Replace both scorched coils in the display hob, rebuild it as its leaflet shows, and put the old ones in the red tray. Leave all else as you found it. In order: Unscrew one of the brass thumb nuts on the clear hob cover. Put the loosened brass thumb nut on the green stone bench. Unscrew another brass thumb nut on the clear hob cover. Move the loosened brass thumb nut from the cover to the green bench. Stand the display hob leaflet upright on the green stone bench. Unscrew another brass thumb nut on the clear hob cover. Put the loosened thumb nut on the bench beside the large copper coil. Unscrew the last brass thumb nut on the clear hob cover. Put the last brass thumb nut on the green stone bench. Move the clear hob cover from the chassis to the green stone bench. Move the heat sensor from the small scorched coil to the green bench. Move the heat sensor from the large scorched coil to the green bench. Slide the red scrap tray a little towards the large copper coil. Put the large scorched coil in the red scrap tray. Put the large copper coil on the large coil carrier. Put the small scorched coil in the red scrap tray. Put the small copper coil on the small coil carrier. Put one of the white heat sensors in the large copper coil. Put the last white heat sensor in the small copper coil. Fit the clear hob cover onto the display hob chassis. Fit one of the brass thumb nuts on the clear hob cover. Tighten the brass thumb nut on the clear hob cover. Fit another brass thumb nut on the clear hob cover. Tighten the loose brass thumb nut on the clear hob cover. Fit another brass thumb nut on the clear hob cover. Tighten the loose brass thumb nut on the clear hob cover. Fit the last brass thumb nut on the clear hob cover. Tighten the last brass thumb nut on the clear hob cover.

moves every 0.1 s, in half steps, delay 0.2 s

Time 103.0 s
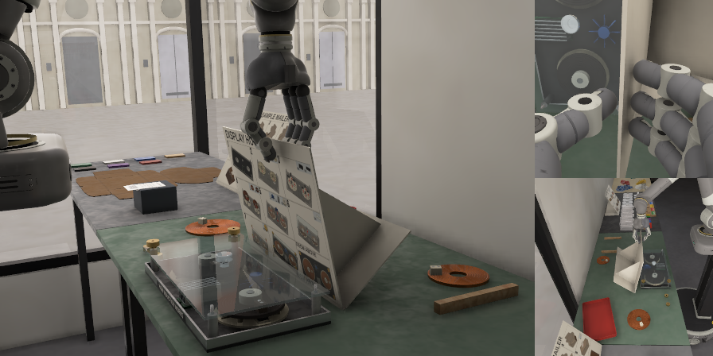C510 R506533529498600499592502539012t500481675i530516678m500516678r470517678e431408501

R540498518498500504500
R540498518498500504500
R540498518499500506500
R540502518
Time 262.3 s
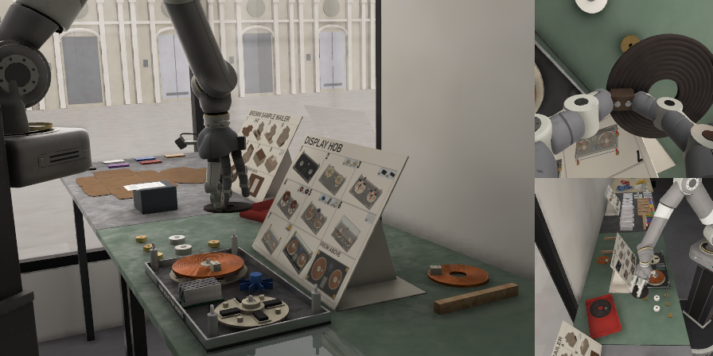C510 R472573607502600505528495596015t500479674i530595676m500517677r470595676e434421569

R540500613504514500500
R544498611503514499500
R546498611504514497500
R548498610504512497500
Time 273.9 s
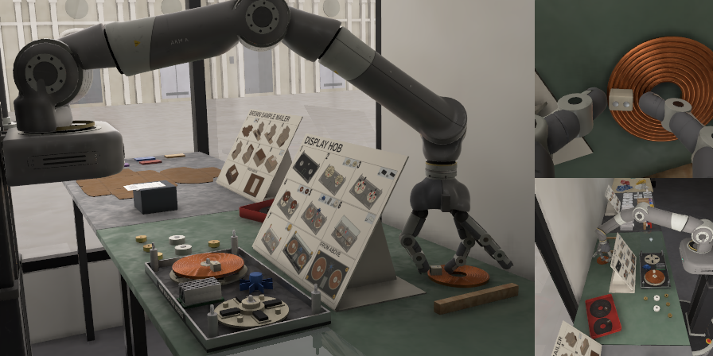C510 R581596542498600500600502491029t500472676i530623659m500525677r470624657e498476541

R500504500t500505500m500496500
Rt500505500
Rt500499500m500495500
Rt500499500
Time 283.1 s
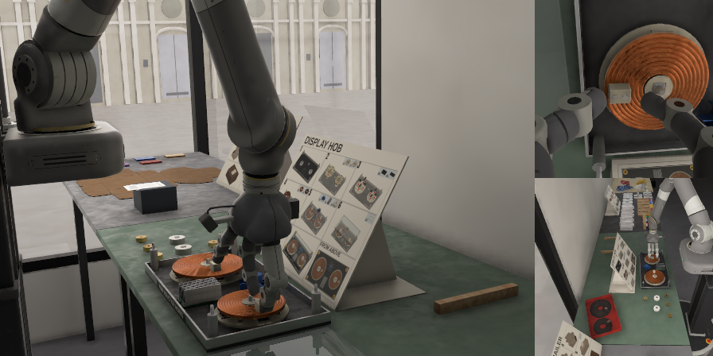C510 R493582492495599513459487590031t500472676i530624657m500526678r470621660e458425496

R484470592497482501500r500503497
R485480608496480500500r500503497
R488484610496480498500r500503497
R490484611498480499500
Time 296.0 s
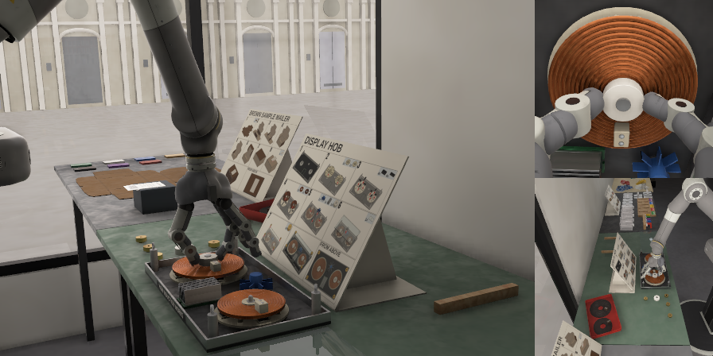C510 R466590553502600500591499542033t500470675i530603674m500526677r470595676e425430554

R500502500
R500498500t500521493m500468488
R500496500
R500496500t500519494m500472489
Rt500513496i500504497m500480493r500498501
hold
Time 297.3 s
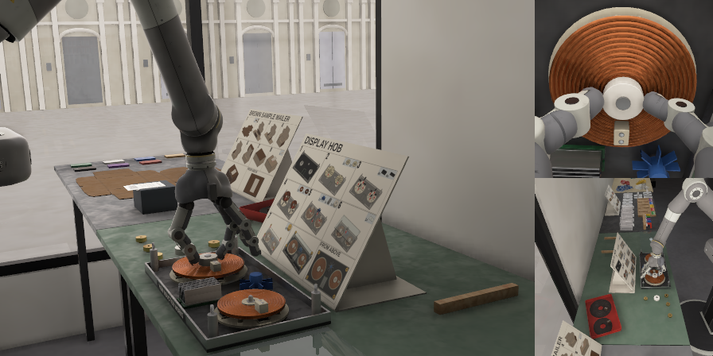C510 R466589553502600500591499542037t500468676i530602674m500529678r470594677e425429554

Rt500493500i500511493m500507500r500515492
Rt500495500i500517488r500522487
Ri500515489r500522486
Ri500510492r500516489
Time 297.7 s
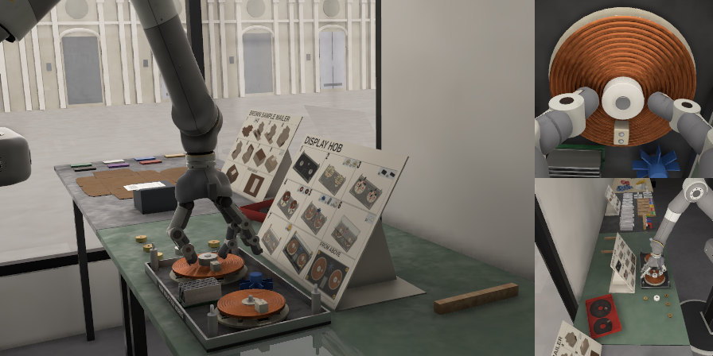C510 R466589553502600500591499542049t500463676i530611668m500535678r470607670e425429554

R500496500i500509492r500510492
R500484500i500507494
R499468502500498500500r500503497
R490456515500492500500i500505496
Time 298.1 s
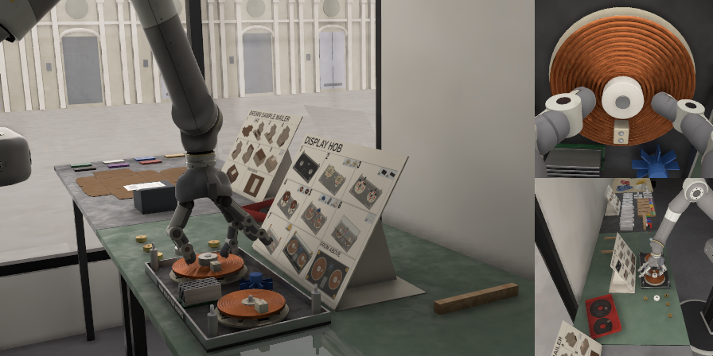C510 R466586553502600500591498542051t500462676i530617664m500536678r470623658e424428553

R482452536500482500500e451470514
R470470566499468502500i500505496e456482527
R461494590499456502500i500505495e467496535
R456506599499450502500e472504540
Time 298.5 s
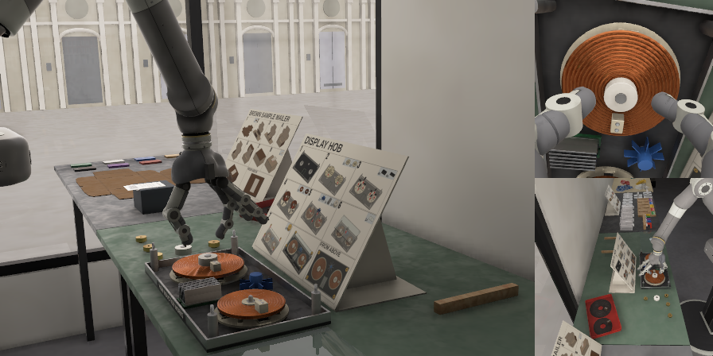C510 R462579561502600500584498555051t500462676i530621660m500536678r470624657e414422556

R455506601499448502500i500504496e474508540
R453506600501450503500i500503497e476508540
R456508594501454503500i500503497e479510539
R464516578500462500500e488516534
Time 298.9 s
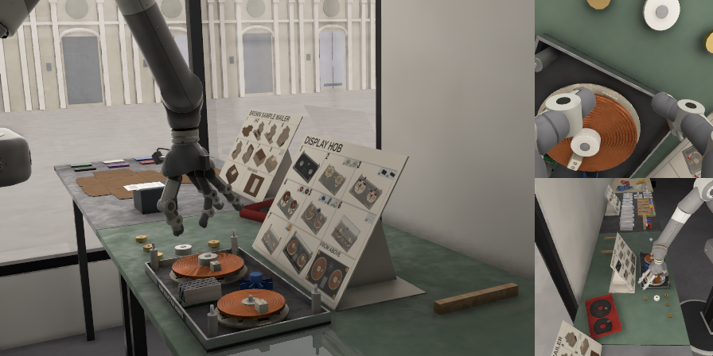C510 R452580583500600500556500583051t500462676i530621661m500536678r470624657e408424565

R474524558500470500500i500503497e497520530
R485528535502482501500i500503497
R496528513i500503497
R499516502i500503497
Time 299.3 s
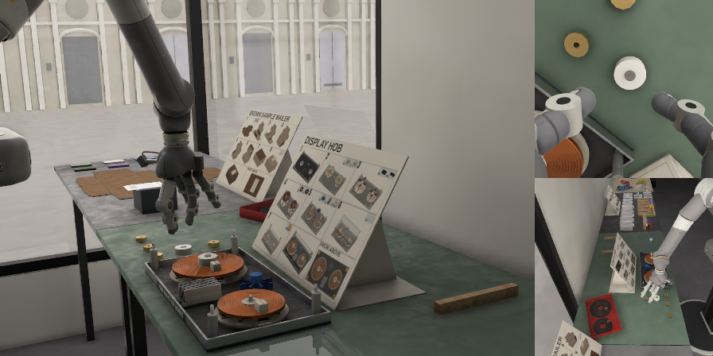C510 R446585597500600500536500593051t500462676i530618662m500536678r470624657e407428572

R499504497500500500500i500503497
hold
R500500500i500505496
R502502501
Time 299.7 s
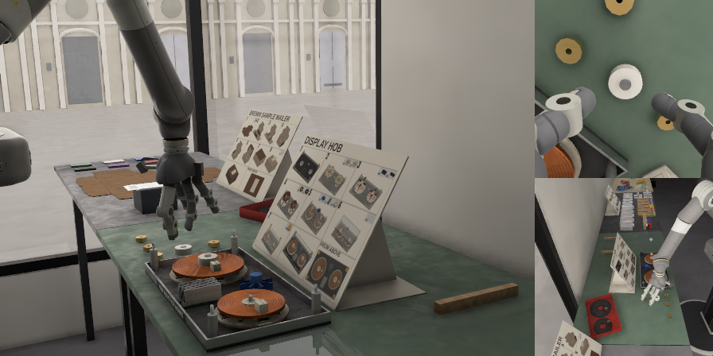C510 R446587597500600500535500594051t500462676i530616665m500536678r470624657e408429573

R502516501i500506495
R504532502i500505496
R504538502i500504496
R503536504i500503497
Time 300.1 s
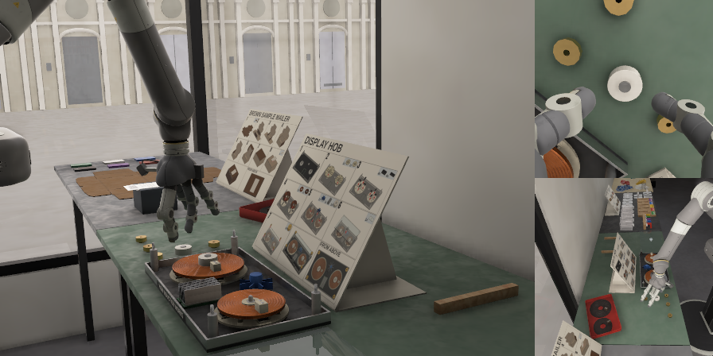C510 R446590597500600500536500593051t500462676i530622660m500536678r470624657e410432574

R499530502
R500522500
R501512498
hold
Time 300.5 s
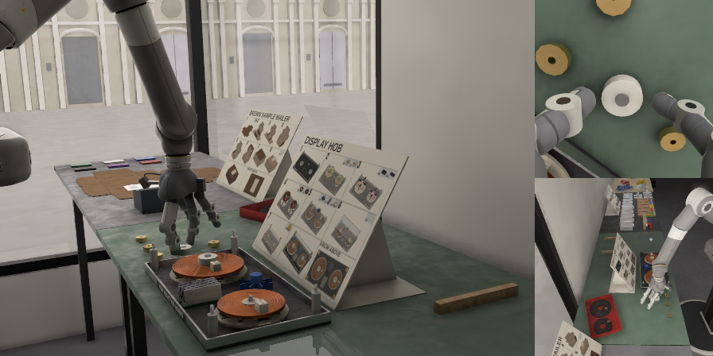C510 R446597597500600500535501593051t500462676i530624657m500536678r470624657e414437577

R500500500
hold
Rt500504500m500496500
Rt500507500m500493500
Rt500504499i500499501m500494499r500499501
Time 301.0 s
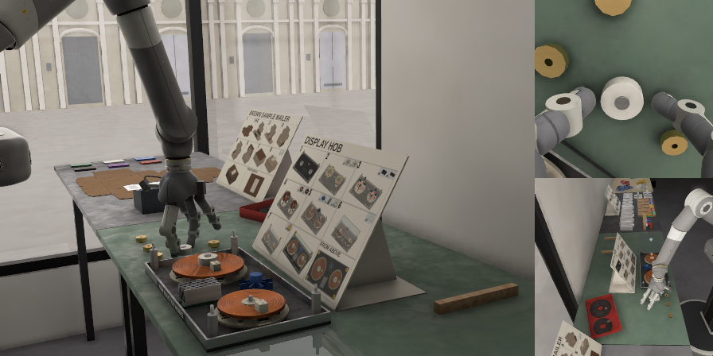C510 R446598597500600500535500593050t500462676i530624657m500536678r470624657e414438577

Rt500503500i500501500m500498500r500501500
Rt500505500m500496500
Rt500504500
Rt500504500m500496500
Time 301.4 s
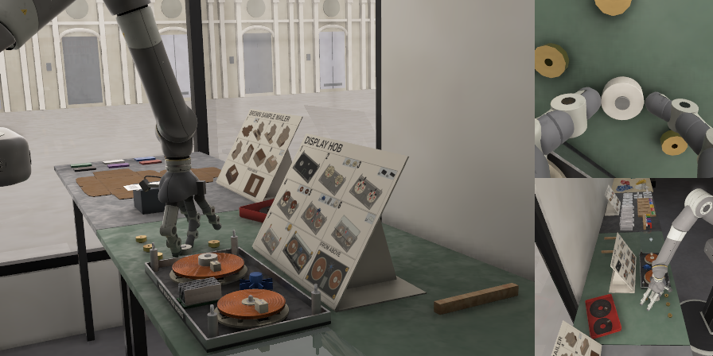C510 R446598597500600500535500593038t500468676i530625657m500529678r470625657e414438577

Rt500504499i500499501m500493498r500498502
Rt500509497i500496503m500485495r500493506
Rt500514496i500492507m500479493r500493506
R500498500i500492506r500492506
R500490500t500514496i500492506m500479493r500492506
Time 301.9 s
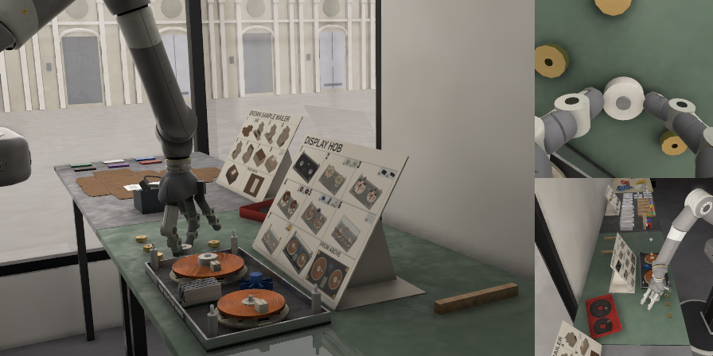C510 R446598597500600500535500593034t500470675i530619662m500527677r470619662e414438577

R500478500i500492506r500492506
R500462500i500497502r500492505
R500446496r500492505
R508432479500504500500r500492505
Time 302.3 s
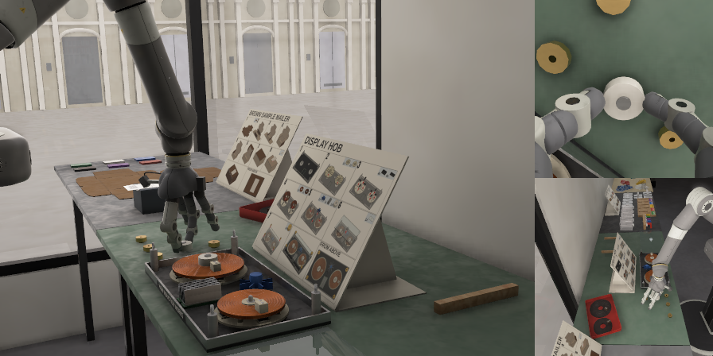C510 R446593598500600500535500594033t500470675i530608670m500527677r470610668e412434575

R518428460500510500500i500502499r500492505
R533452427500518500500
R544480401500522500500
R548494392499524502500
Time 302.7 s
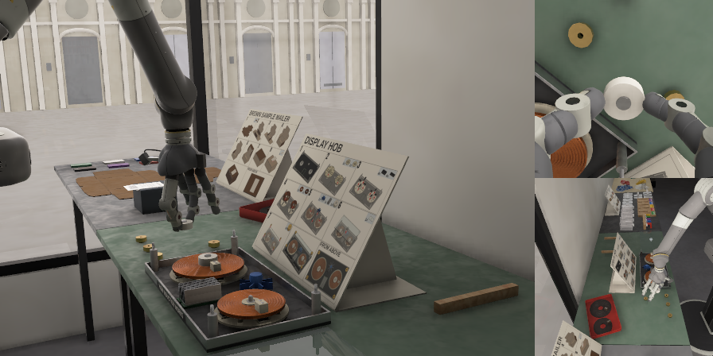C510 R452579585501600500544499590033t500470675i530607671m500527677r470600674e408424565

R549494390499526502500e533494451
R549494390500526500500e530496452
R548496392500524500500
R549496390498524499500
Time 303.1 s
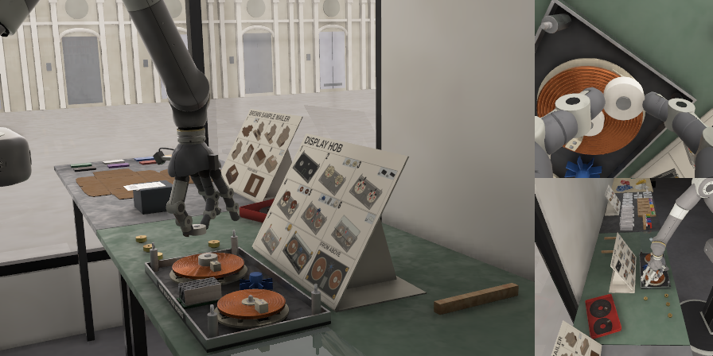C510 R461578564500600501559499581033t500470675i530608670m500527677r470600675e415422554

R549496390498526499500
R546496391500526500500
R548494392500526500500
R548494392500524500500
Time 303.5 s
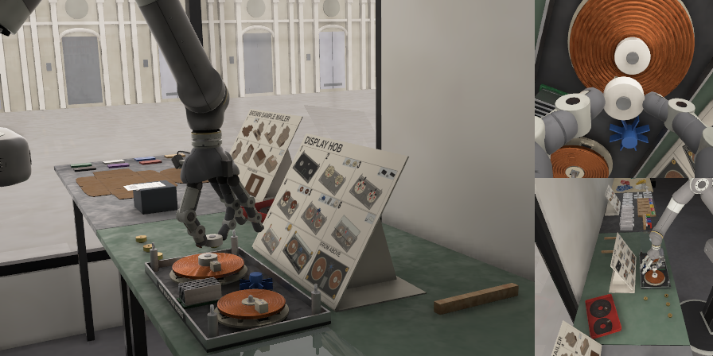C510 R472577540500600501574499568033t500470675i530608670m500527677r470600675e422422542

R548496392498524499500
R547496394498524499500e530518461
R546496398500524500500e530520461
R539508412500520500500e531524464
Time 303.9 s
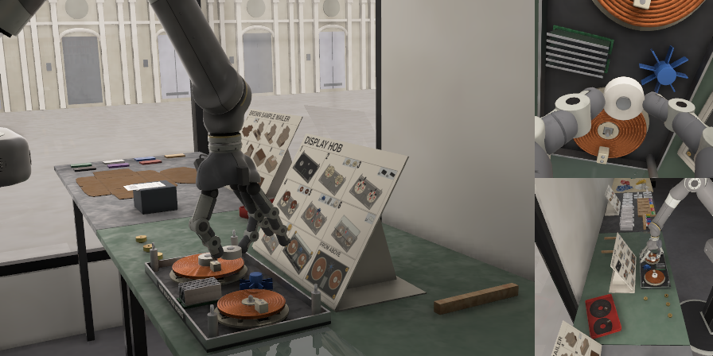C510 R482576516500600500585500553033t500470675i530608670m500527677r470600675e429425531

R529520432498516499500e530528470
R518528462e525526481
R507528486499504497500e520520492
R501518498
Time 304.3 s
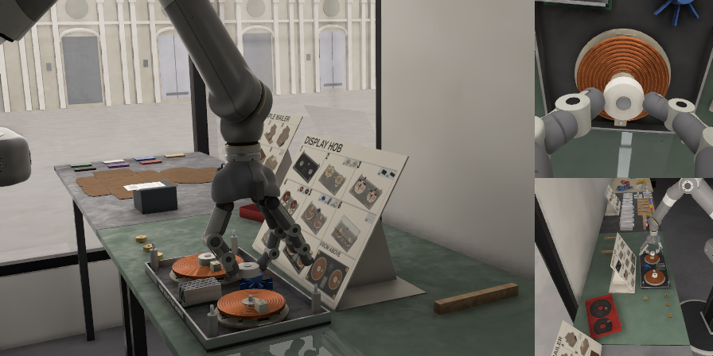C510 R489580500500600500591500542033t500470675i530608670m500527677r470600675e436431524

hold
hold
hold
R498508499
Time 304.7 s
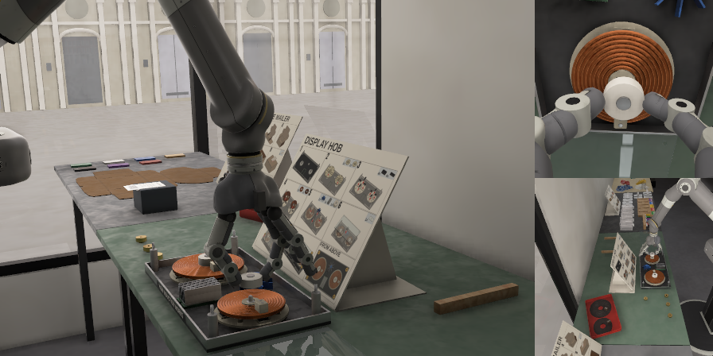C510 R489582500501600500591499541033t500470675i530608670m500527677r470600675e437432524

R498518499501500503500
R498520499
R500516500
R500508500
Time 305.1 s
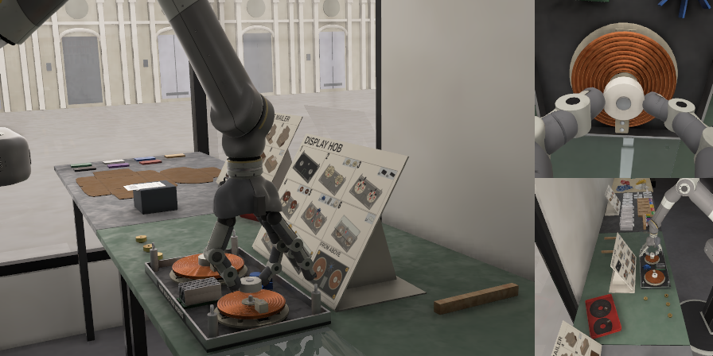C510 R489586500500600500591500541033t500470675i530608670m500527677r470600675e439434523

hold
hold
Rt500517495m500475492r500499500
R500502500t500520493m500471489
R500504500498498499500m500470488r500499500
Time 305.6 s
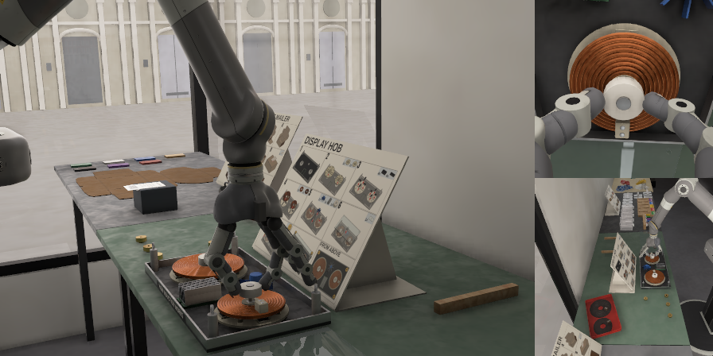C510 R489586500500600500591500541033t500471675i530608670m500527677r470599675e439435523

R500506500r500497501
R499506502t500518494m500472489
R500506500
R500508500
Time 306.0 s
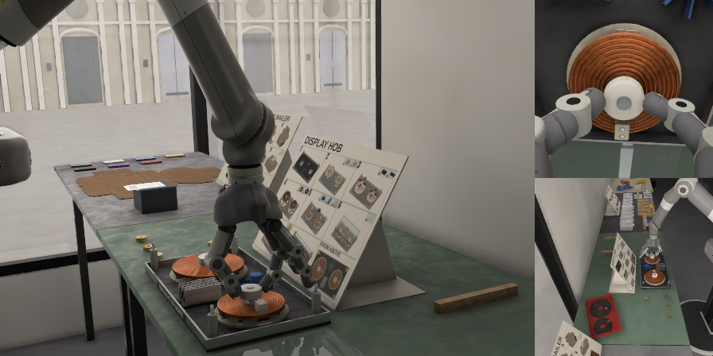C510 R489588500500600500591500542033t500471675i530608670m500527677r470596676e440436523

R502508501
R500506500
R500504500m500473490r500499501
hold
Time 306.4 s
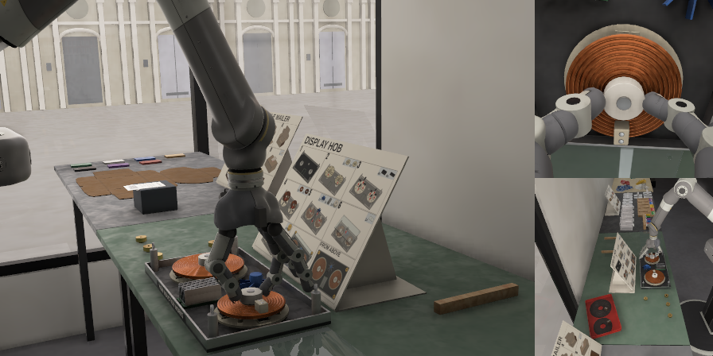C510 R489589500500600500591500542033t500471675i530608670m500527677r470596676e441437523

hold
R500506500
R500510500
R500514500
R500518500
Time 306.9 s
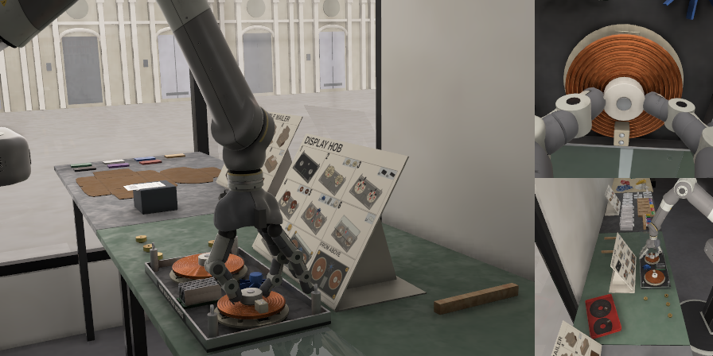C510 R489589500500600500591500542033t500471675i530608670m500527677r470595677e441437523

hold
Rt500519494m500471489
Rt500520493m500470488
hold
Rt500521493m500469488
R500510500m500468488
R500504500t500522492m500467487
R500500500
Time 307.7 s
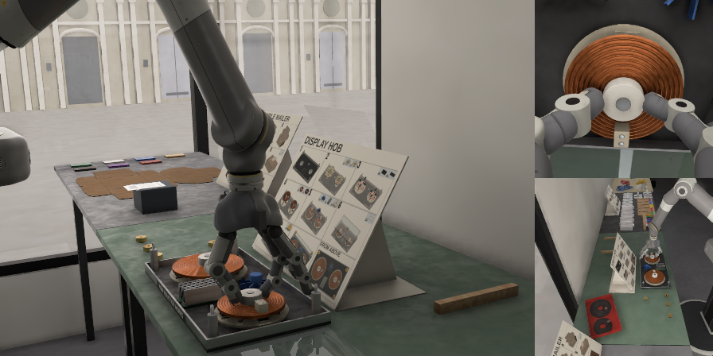C510 R489590500500600500591500542033t500471675i530608670m500527677r470595677e441438523

R500496500
hold
hold
Rt500516495m500475491
Rt500506499m500491498
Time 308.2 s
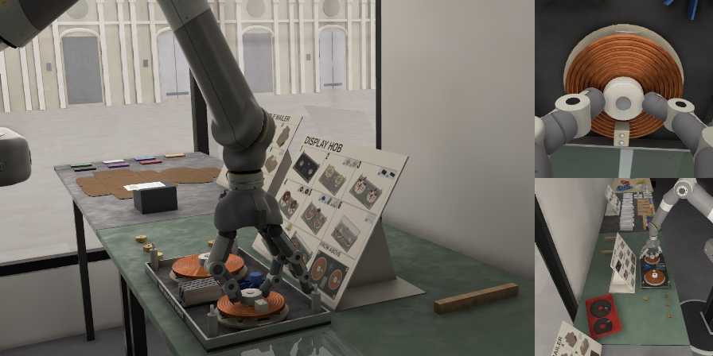C510 R489589500500600500591500542034t500470676i530608670m500527678r470595677e441437523

Rt500499500m500501500
Rt500498500m500502500
Rt500497500m500503500
Rt500496500m500503500
Rt500496500i500508494m500504500r500514492
Ri500512491m500504500r500521488
Ri500512490r500522486
Ri500508493r500514490
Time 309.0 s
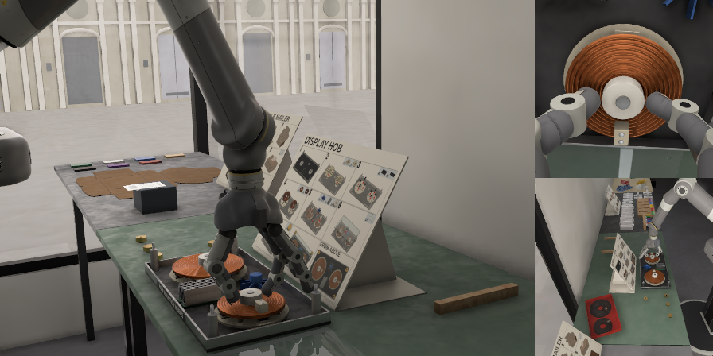C510 R489589500500600500591500542045t500464676i530615666m500533678r470607670e441437523

R500498500i500505496
R500482500i500506494r500505496
R501466498i500505496r500505496
R506450483500490500500i500505496
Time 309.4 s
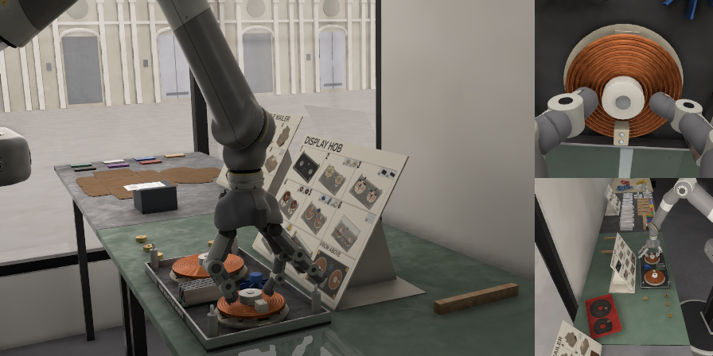C510 R489589500500600500591500542047t500464676i530619662m500534678r470620661e440436523

R515446461500476500500
R528464429501456498500
R539488403503440499500
R543500390503434499500
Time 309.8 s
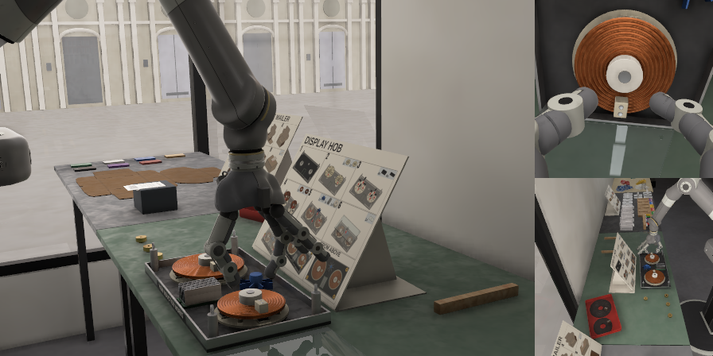C510 R492578494501600500584499554047t500464676i530624658m500534678r470624658e436431517

R543502390503434499500e514534413
R542502391503434499500
R542502391501434498500
R543502390501434498500
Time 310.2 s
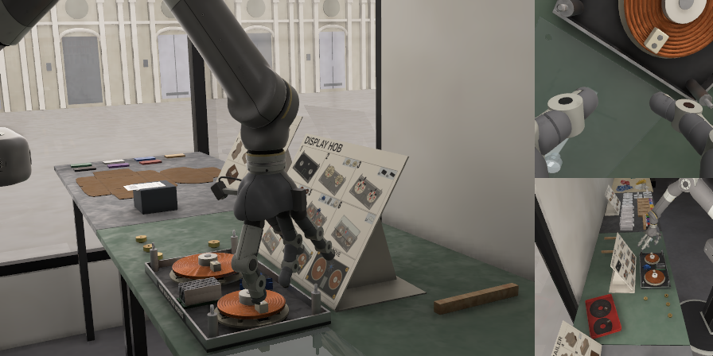C510 R501578470501600502547498588047t500464676i530625657m500534678r470624657e439439497

R542502391503434499500
R543502394503434499500
R541504398501436498500
R533514414501446498500
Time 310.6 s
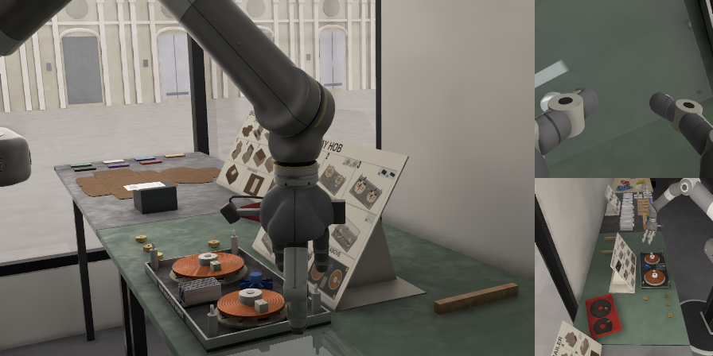C510 R510578446499600504497496600047t500464676i530625657m500534678r470624657e441453478

R525526434501460498500
R516532463501478498500
R509530487499492497500
R503516499
